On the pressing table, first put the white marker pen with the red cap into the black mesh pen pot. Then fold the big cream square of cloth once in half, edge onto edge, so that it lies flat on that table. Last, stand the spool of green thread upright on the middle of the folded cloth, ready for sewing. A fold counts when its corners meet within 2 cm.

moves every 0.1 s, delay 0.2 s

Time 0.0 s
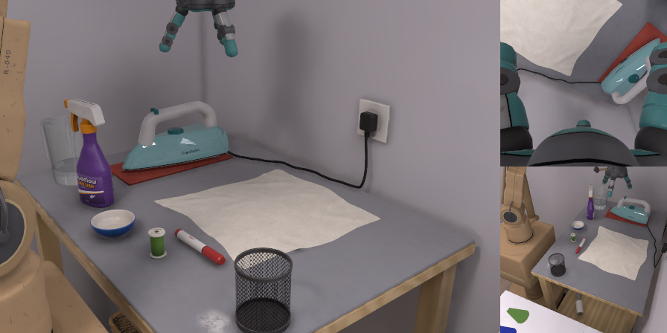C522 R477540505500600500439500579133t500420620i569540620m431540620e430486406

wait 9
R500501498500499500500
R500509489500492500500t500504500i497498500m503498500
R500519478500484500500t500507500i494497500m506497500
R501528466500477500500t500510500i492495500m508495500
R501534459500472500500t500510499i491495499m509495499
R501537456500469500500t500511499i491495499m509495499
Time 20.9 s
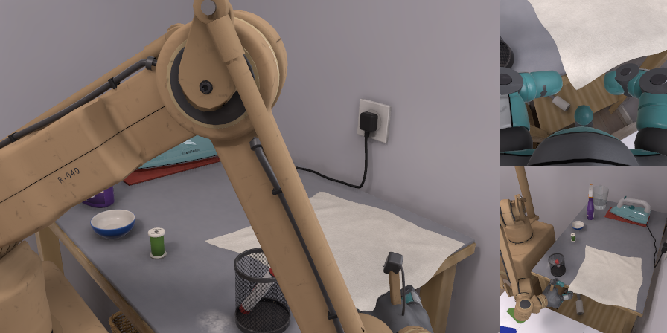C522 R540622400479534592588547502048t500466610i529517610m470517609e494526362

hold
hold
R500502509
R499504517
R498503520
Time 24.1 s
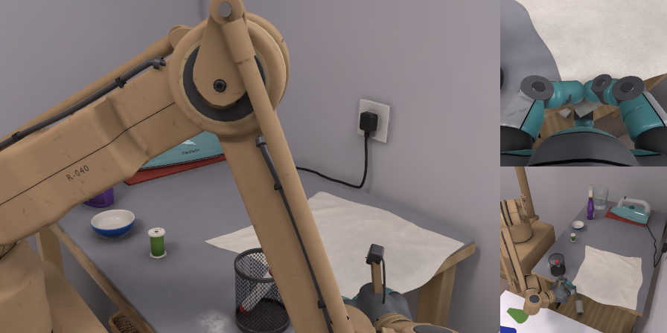C522 R537624410479534592588547503001t500490609i509505610m488507611e495527368

Rt500504497i496498497m500500499
Rt500505496i496497496
R499498501
R498491503498499499500
R497484507496498499500t500504497m501500500
R495480511493497498500
R493480514491496497500
R490479517490495496500i497499498
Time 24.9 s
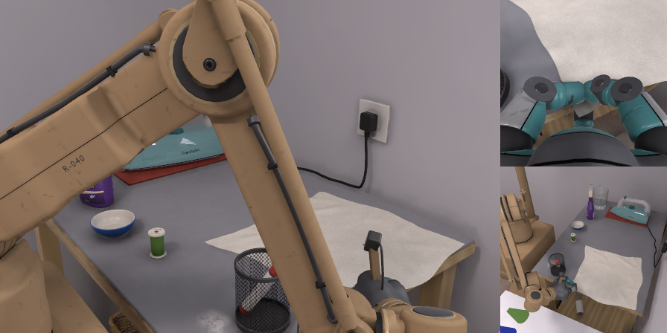C522 R536620412477538590589546503001t500492610i509505610m487507612e492523369

R488478520489494496500t500504496i495497495m504498497
R485477523487494495500t500506493i492496491m507496493
R483477525486494494500t500508491i490494488m509495490
R482478525487494494500m509495491
R483479525487494494500t500507493i491495490
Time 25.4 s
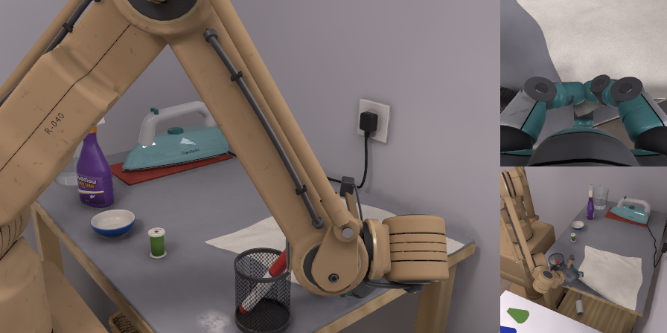C522 R530609422473558577592540503000t500492609i508505610m488507611e480506378

R483479524488494494500
R484480522490494495500
R490488512494497497500
R497496504
hold
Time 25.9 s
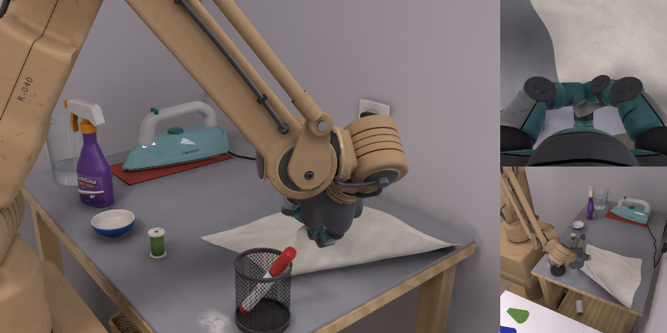C522 R521598434472575560595531506000t500492608i508505609m489507610e461493387

hold
hold
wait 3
R499498501
R493493509496498498500
R487487518492496495500
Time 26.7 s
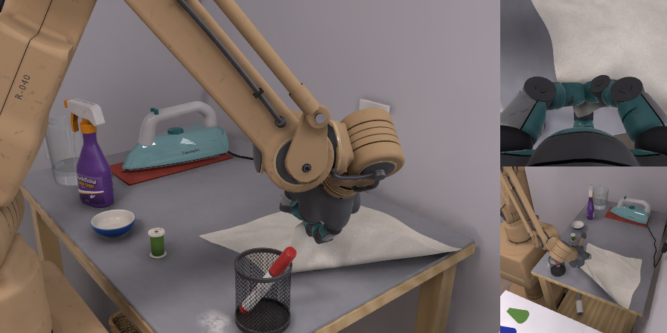C522 R521598435472576559595531505000t500492608i508505609m489507611e459492387

R481483525489495493500
R479483529487494492500
R478485531487494491500
R479489532487494490500
R480493531487494490500
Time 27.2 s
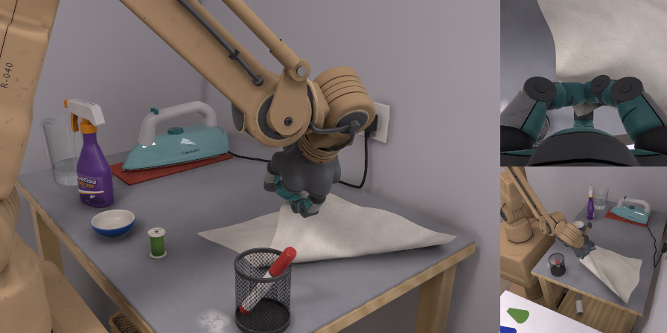C522 R514592444476586545597523508000t500492608i508505609m489507610e447487390

R482497528488495491500
R483501525490496492500
R485503521491496492500
R490503512
R496501504498499498500
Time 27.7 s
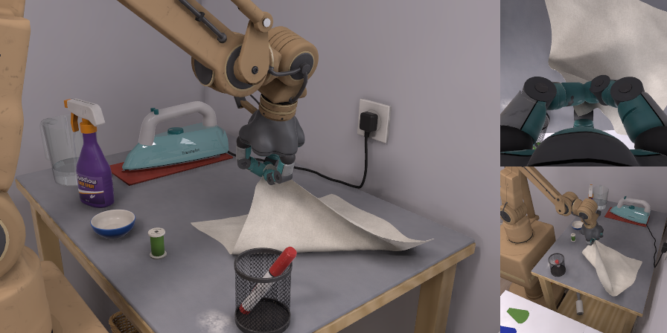C522 R504589460488597522599509514000t500492608i508505609m489507610e437485394

hold
hold
hold
hold
hold
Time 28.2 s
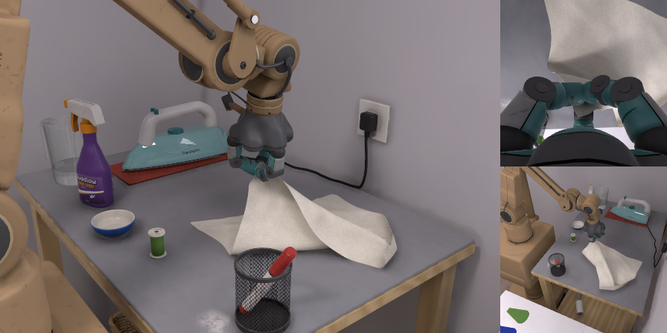C522 R502590463492598517599505516000t500492608i508505609m489507610e436485395

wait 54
R499500501
R494503505498501496500
R488508509494501492500
R481514513490501490500
R477519516487502489500
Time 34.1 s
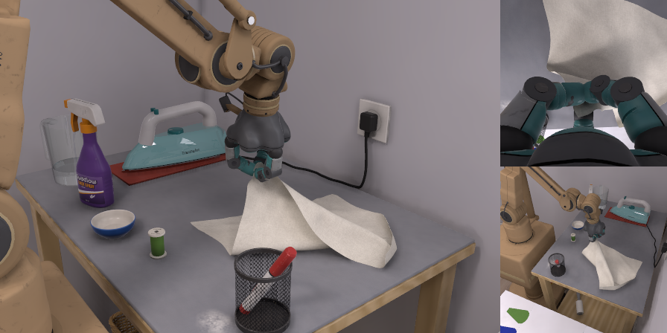C522 R500591464496599515599502515000t500492608i508505609m489507611e435485395

R473525517486503489500
R470529517486503490500
R472529515489502492500
R477526511492501494500
R486516505495500497500
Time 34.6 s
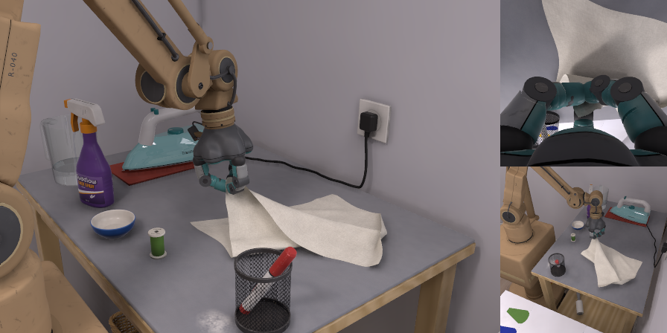C522 R487603472515599492598486513000t500492608i508505609m489507611e435487406

R495505502498500499500
hold
hold
hold
hold
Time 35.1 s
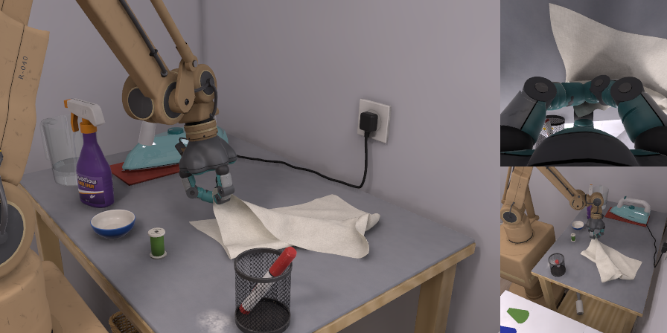C522 R482609474519597486598483513000t500492608i508505609m489507611e435490414

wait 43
R498502500
R491510504497501498500
R483518508494502496500
R479523509493501495500
R481523507494501495500
R485519505495501496500
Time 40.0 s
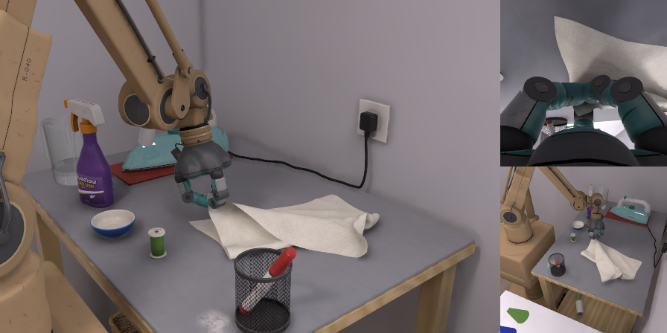C522 R478613476522596482597480512000t500492608i508505609m489507611e435492419

R488515505496500498500
R492509503498500499500
R496505501
hold
hold
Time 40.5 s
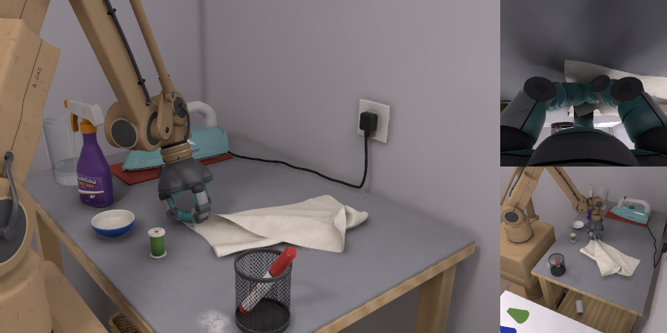C522 R471622479528593474596475513000t500492608i508505609m489507611e434499430

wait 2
R500500500
hold
Rt500503497i495497494m505497496
R500498500t500483508i512507507m488507506
R500497500t500458512i531518511m467519509
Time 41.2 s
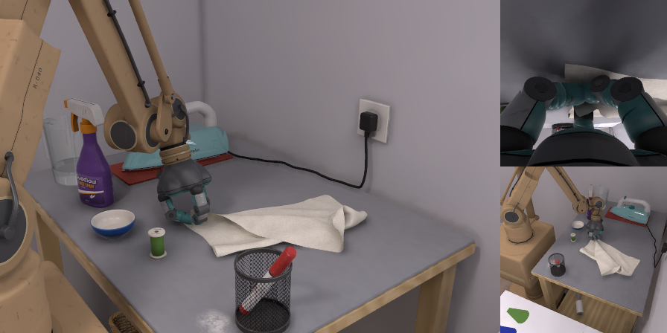C522 R471623479528593474596475513000t500492608i508505609m489507611e434499430

R499497501t500450510i539523510m463521509
R497498503t500452506i534520505m468519504
R495500506t500455502i531518500
R493499509t500458499i526515497
R491496511t500461496i513507498
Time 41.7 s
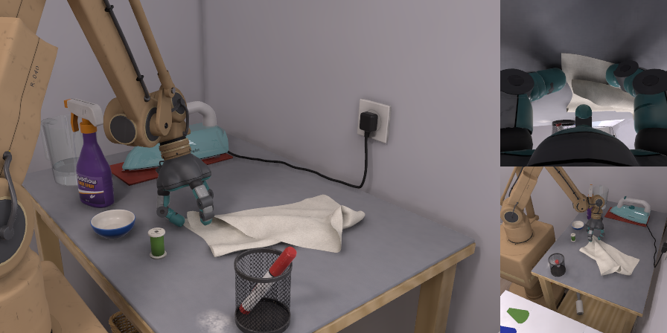C522 R471620479527593474596475513063t500465616i537521620m458524621e434498429

R491490510t500469495i501501500
R494479507500500498500i495497501
R496477503t500510503
R498488501t500519505
Rt500519505
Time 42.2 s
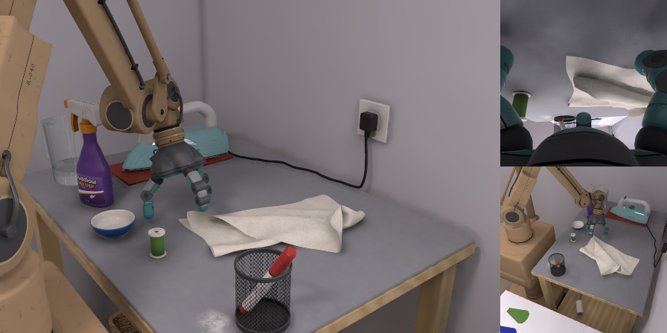C522 R467614484527593474596476513116t500418614i556532619m448530620e431496426

Rt500511502
R500499499
R503492499500500502500t500503500
R508481499501500505500
R521476497503499507500
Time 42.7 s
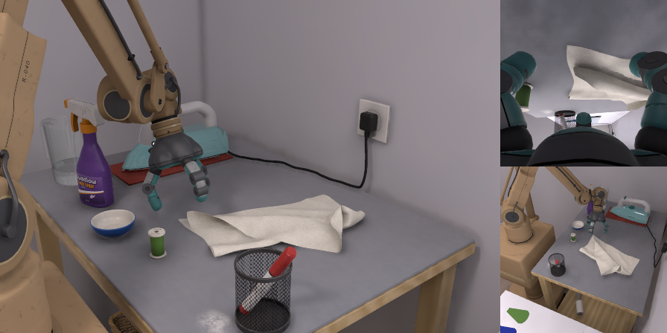C522 R466611484528592474596475513101t500438619i553530620m448530619e430495424

R537477493505499509500
R548485491506499510500
R553494491507499510500
R554500491508499508500
R555502491509500507500
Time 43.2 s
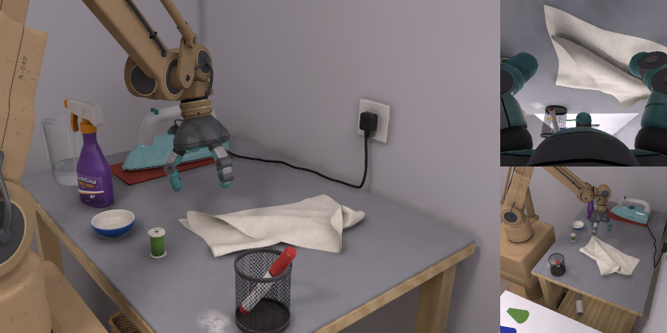C522 R480601482515597480598488513100t500440619i553530620m448530619e435491416

R555502490510500506500
R554503491511499505500
R548503492508499503500
R537502493504500501500
R524501496
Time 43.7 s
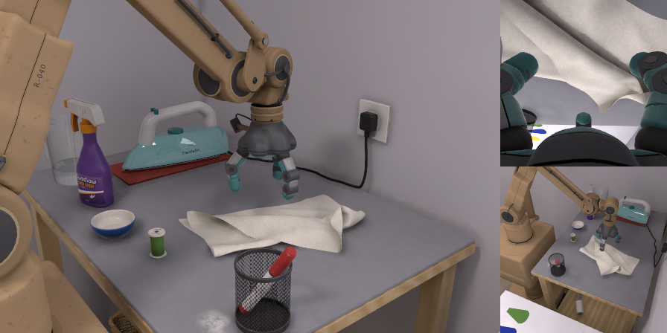C522 R509602478501600496599499514100t500440619i553530620m448530619e448494413

hold
hold
hold
hold
hold
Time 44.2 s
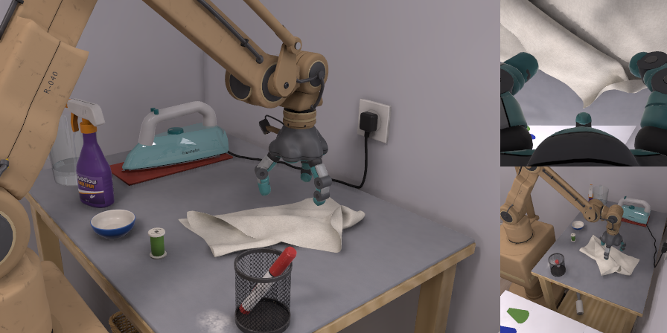C522 R520603476500600500599500514100t500440619i553530620m448530619e454497413

R505502494503494500500t500502500i498499500m502499500
R511505489507486500500t500506500i495497500m505497500
R516508483510480499500t500509500i493496500m508496500
R518510480512476497500t500511500i491495500m509495500
R520510478513475495500t500512498i490494499m510494498
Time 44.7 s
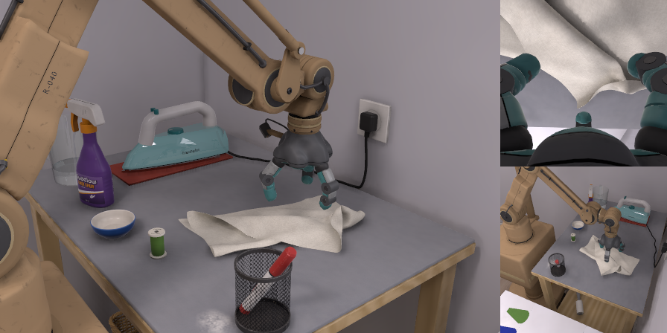C522 R523604473500600506596499527094t500443619i550529620m450529619e455496412

R521510478514475493500t500512495i490494496m510494495
R520510479513476490500t500511493i490494494m510494494
R519510480511478489500t500511492i490494492m510494492
R515508483508484491500t500511494i490494493m510494494
R512506487505490494500t500511497i490494495m510494496
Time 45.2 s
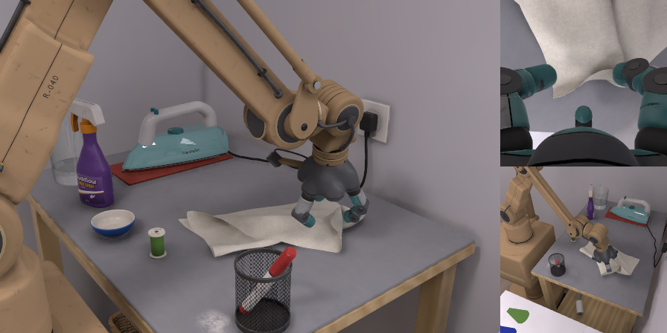C522 R534610462504595530574477563061t500460614i536521615m464521615e460496405

R506503493t500503499i497498499m503498499
Rt500505497i493496496m507496496
R500500500500500500500t500502500i498499500m502499500
Rt500503501i496498500m504498500
Rt500503498i495497497m505497497
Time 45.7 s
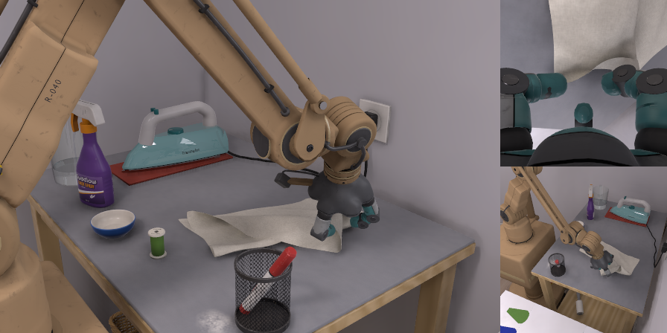C522 R538612458507593537563468570038t500471609i526515609m475515609e463497402

Rt500501500i499500500m501500500
R499500500t500501499i498499499m502499499
R500506499500496500500t500504498i495497497m505497497
R500512499500493500500t500500501i499500500m500500501
R501516499500495500500i501501502m498501502
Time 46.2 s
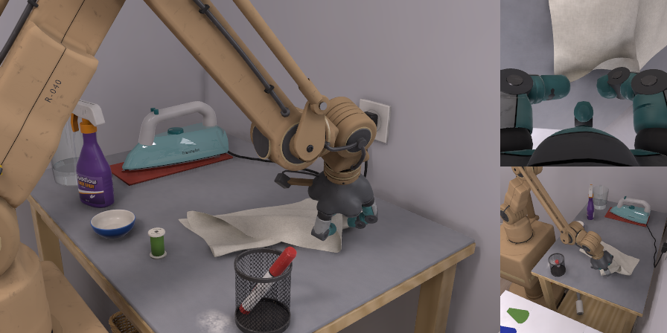C522 R538612458506593537563468571031t500474608i523513608m478513608e463498402

R500516499500498500500
R500514499m498501501
R500510500
R500506500
R499503500
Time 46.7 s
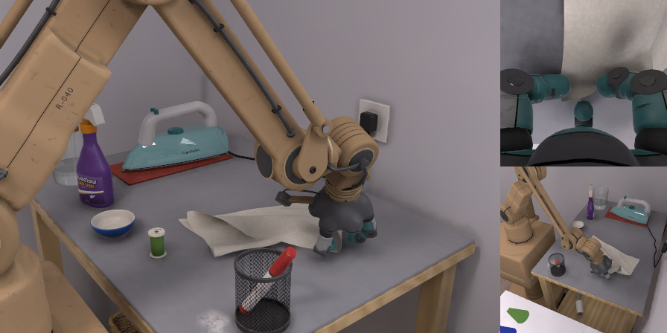C522 R538620457504593537558467574031t500474609i523513610m477513609e469502404

hold
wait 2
Rt500503500i497498500m503498500
Rt500505500i495497500m504498500
Rt500505500m504498500
R500500499t500505500i494497502m505497502
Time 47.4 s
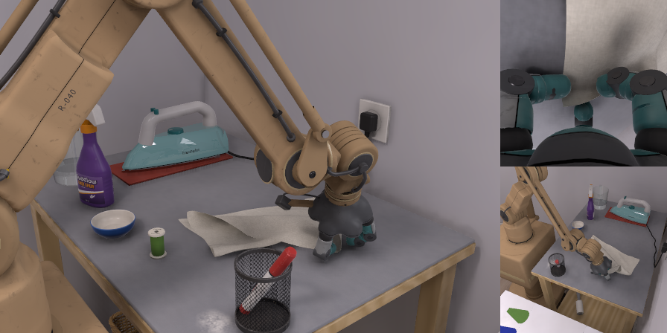C522 R538622457504593537558468574029t500475610i522513610m478513610e470503405

Rt500505500i494497502m505497503
Rt500505500i494497501m506497502
Rt500505500i495497499m506497500
Rt500505500i496498499
Rt500505500i497498498m504498498
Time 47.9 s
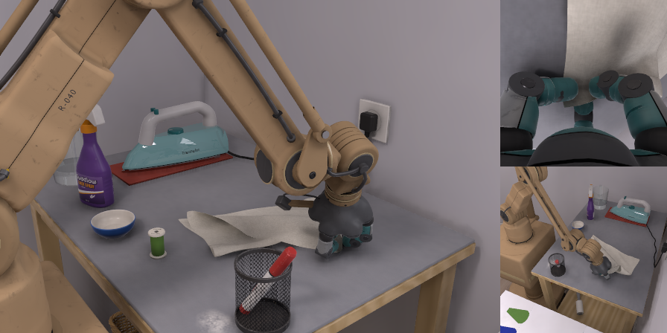C522 R538622457504593537558468574014t500483610i515508612m484509613e470503405

Rt500505500i497498499m504498498
Rt500505499i497498498m504498498
Rt500505498i497498498m504498498
R500500500i496498498m504498498
R501500500t500504497m504498497
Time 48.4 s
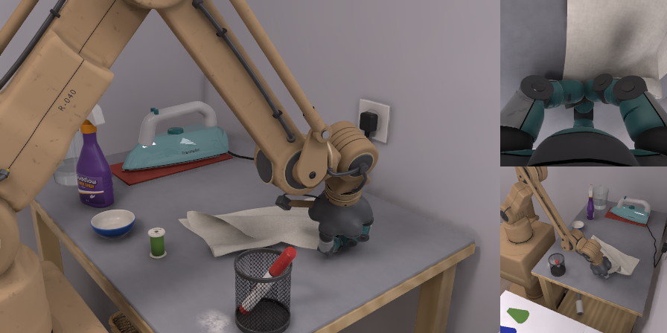C522 R538622457504593537558468574002t500490610i510506610m489506611e470503405

R501501500t500501499i496498498m501500499
R501501500i496498497
R500501500i496497496
hold
R500500500
hold
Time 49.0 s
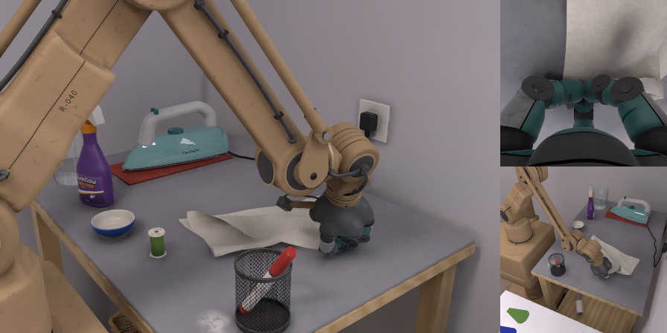C522 R538622457504593537558468574001t500490610i509505610m489506611e470503405

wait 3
Rt500502498i497499497m502499497
Rt500504496i494497494m506497494
Rt500506494i492495490m509495491
Rt500507493i491495489m509495490
R499497500499504499500i491495490m509495491
R498493501496512499500t500506494
R496487504495518499500
R493482506495520500500
R491478508495521501500
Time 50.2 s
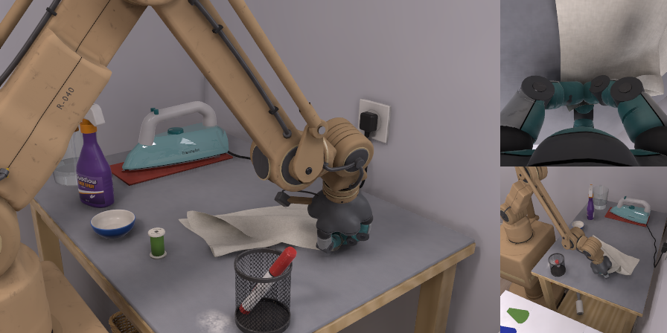C522 R538620458509594533566470568000t500490609i508505609m490506610e468502405

R488474511495521502500
R487473515495520502500
R486473518495518502500
R486474520496517502500
R486475522496517501500
